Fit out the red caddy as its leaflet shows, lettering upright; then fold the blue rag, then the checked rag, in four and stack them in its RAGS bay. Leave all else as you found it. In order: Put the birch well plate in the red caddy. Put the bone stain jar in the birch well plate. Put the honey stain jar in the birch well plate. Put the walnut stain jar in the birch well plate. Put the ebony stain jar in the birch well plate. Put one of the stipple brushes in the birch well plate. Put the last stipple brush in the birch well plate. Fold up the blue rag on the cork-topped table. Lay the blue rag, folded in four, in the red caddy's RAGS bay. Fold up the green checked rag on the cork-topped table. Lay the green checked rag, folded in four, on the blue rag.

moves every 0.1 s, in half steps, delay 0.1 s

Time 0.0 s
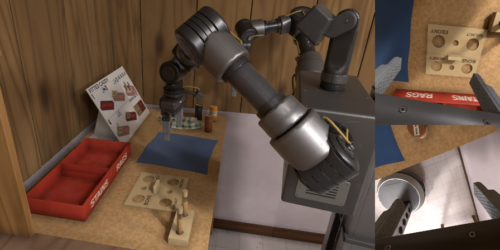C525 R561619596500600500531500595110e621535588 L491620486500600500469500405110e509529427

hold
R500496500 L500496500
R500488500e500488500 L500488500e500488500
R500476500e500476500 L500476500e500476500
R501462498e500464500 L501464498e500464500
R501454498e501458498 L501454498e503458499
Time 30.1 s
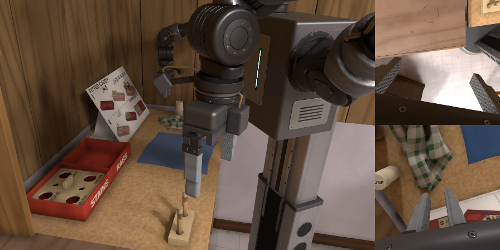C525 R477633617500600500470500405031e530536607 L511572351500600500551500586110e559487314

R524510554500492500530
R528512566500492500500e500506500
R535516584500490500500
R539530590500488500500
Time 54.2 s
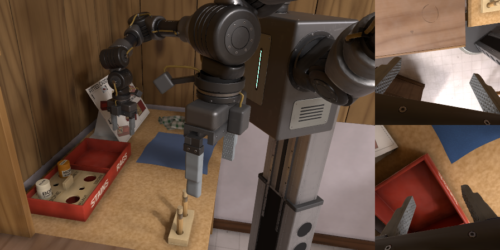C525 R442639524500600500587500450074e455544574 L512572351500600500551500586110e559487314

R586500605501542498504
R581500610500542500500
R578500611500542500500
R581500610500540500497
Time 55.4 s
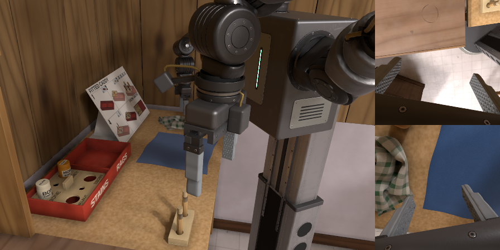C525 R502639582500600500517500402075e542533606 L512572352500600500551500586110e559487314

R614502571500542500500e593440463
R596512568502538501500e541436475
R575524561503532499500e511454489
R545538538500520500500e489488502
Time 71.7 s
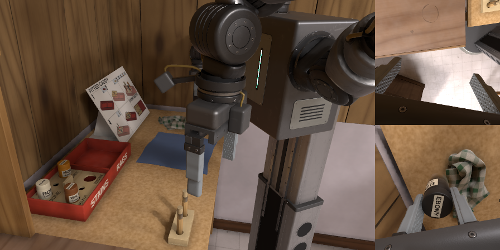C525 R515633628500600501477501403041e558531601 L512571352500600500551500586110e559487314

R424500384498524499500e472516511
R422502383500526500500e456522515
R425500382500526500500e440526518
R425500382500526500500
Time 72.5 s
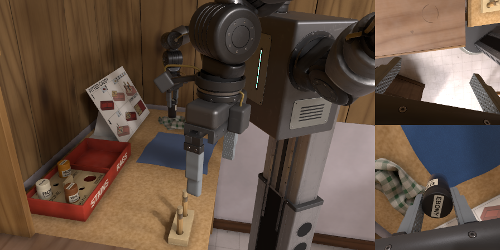C525 R483632580500600500445500416041e534536607 L512571352500600500552500586110e559487314

R422500383498526499500
R422500385498526499500
R422500385500526500500
R422500385500524500500
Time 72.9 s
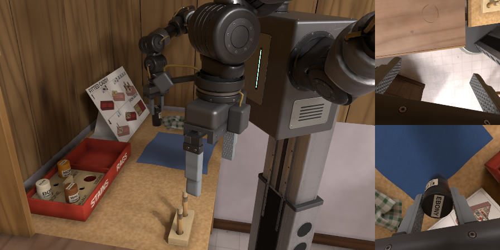C525 R467633556500600500431500428041e501538604 L512571352500600500552500586110e559487314

R422498383500524500500
R427498381500526500500e362516414
R431498378500526500500e369508399
R430498380499526502500e381488391
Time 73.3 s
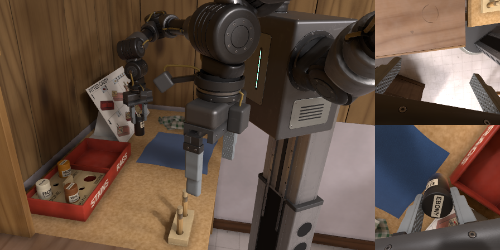C525 R451633532501600500419501441041e470543588 L512571352500600500551500586110e559487314

R430500380499526502500e394482385
R429498383499524502500e411484385
R429498383500524500500e421482380
R426498384500526500500e433484378
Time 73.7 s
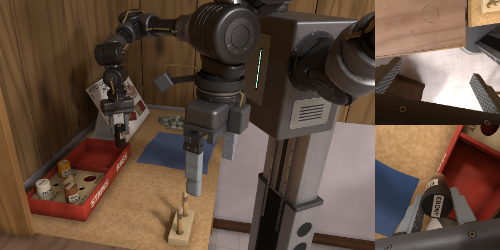C525 R437633507500600500410500457041e447541564 L512571351500600500551500586110e559487314

R422498383499526502500e445490379
R427504387499524502500e456502383
R440528405499520502500e467520394
R455550427499516502500
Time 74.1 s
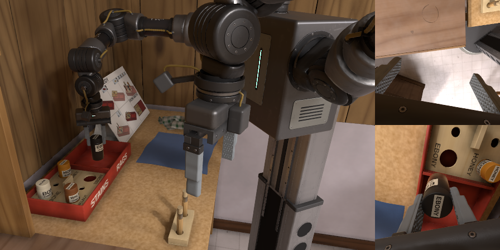C525 R421634483500600500404501474041e435539539 L512571351500600500552500586110e559487314

R474560460
R492554488
R499534502
R502512505498500499500
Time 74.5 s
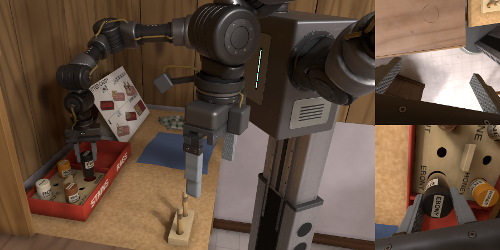C525 R417645475500600500402500479041e433546526 L512572351500600500552500586110e559487314

R501500503
hold
hold
R500500500
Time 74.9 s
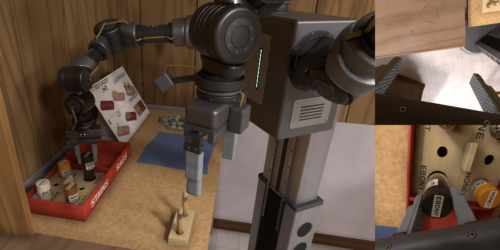C525 R417645476500600500402500479041e433547527 L512571352500600500551500586110e559487314

R498502499
R498508499
R500512500
R502516501
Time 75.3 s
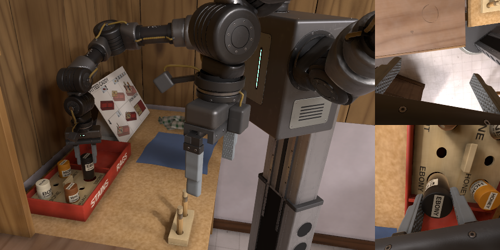C525 R416647475500600500402500479041e433548526 L512571352500600500551500586110e559487314

R500518500
R500512500
hold
hold
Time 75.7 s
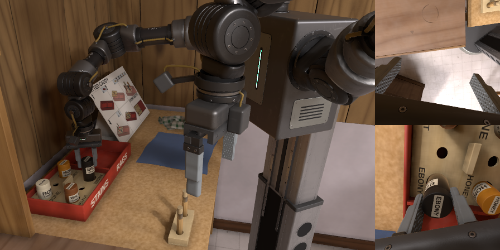C525 R416650475500600500402500479041e433550525 L512571352500600500551500586110e559487314

R500512500
R500526500
R500534500
R500530500
R501518498
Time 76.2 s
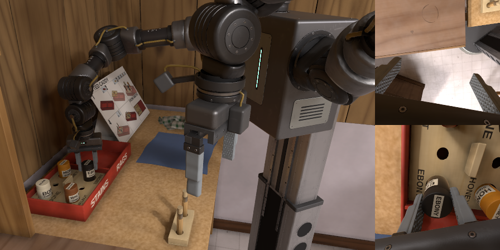C525 R416654476500600500402500479041e433553525 L512571352500600500551500586110e559487314

R502506501500500500517
hold
hold
hold
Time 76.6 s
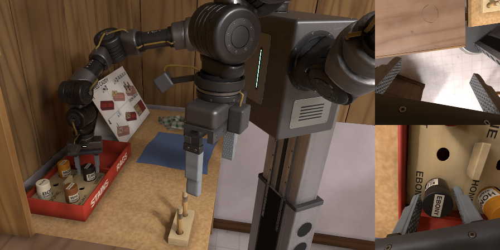C525 R416656476500600500402500479058e433554524 L512571352500600500551500586110e559487314

R500496500
R500474500
R501446498
R506422496e495446513
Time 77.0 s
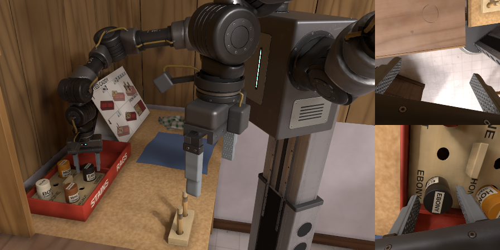C525 R416653475500600500402500479058e433553525 L512571352500600500551500586110e559487314

R518414492500496500503
R553436477501478498500
R588466459501458498500
R608486447502448501494
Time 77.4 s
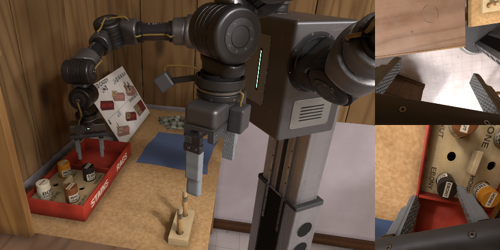C525 R424639472500600500405500469061e433543527 L512571352500600500551500586110e559487314

R615490445502446501500
R617492444500446500503e495496428
R619492445501444498505e498488409
R617490446501446498500e503490403
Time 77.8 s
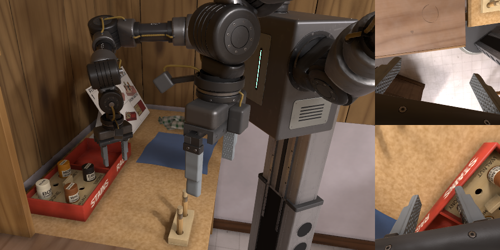C525 R447636461499600500424500435060e431543515 L512571351500600500551500586110e559487314

R617490444501446498500e510480384 Le500500500
R617492446498448499500e520474373
R617492446500446500500
R615488445501446498500
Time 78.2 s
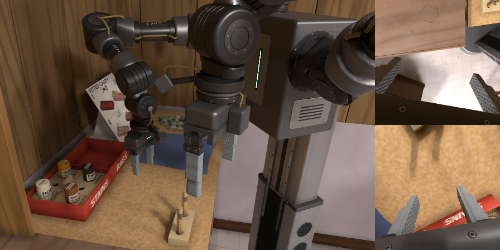C525 R472635450499600500454500411060e434539491 L512572352500600500551500586110e559487314

R617492446501448498500
R606502452501450498500
R588512460500456500500
R557526474498474499500
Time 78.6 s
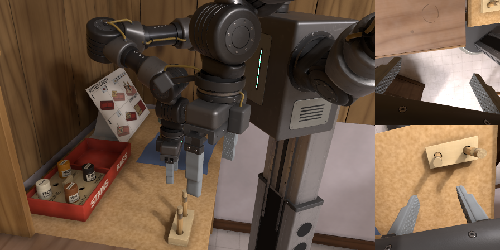C525 R494634439500600501489501401060e444540465 L512571351500600500551500586110e559487314

R530534488498490499500
R508526497
hold
hold
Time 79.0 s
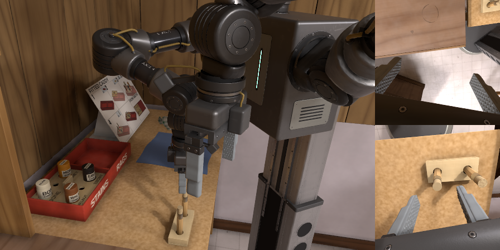C525 R500639436500600500497500400060e449546457 L512571351500600500552500586110e559487314

hold
hold
hold
R506506500500500500486
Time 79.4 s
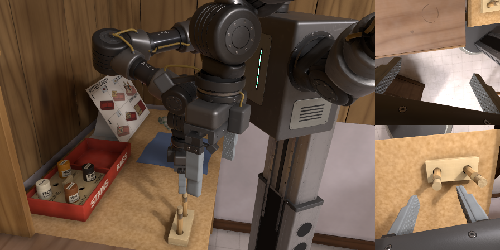C525 R500639436500600500497500400060e449546457 L512571351500600500551500586110e559487314

R511514500500500500478
R513528500
R511540500e509530493
R506552500
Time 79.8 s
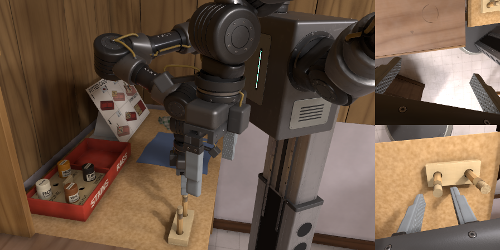C525 R502644436500600500497500400038e450549456 L512571352500600500551500586110e559487314

R502558501
R500556500
R499548502500500500500
R499528502
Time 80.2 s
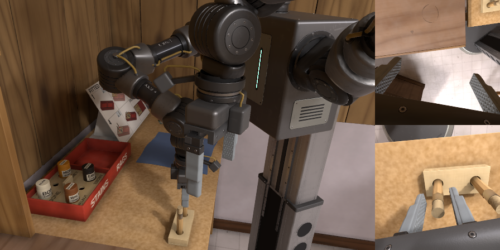C525 R502655436500600500497500400038e452558456 L512571351500600500551500586110e559487314

R500510500
hold
hold
R500498500500500500462
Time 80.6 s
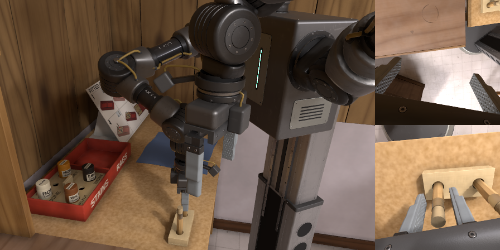C525 R502658436500600500497500400038e452561457 L512571351500600500551500586110e559487314

hold
hold
hold
hold
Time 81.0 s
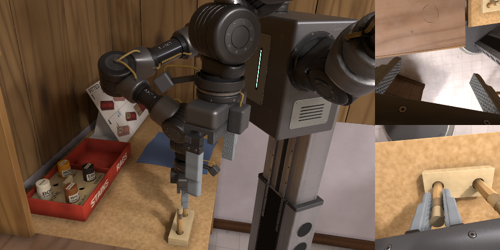C525 R502657436500600500497500400017e452561457 L512571352500600500551500586110e559487314

hold
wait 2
R500472500
R500440500
R500410500
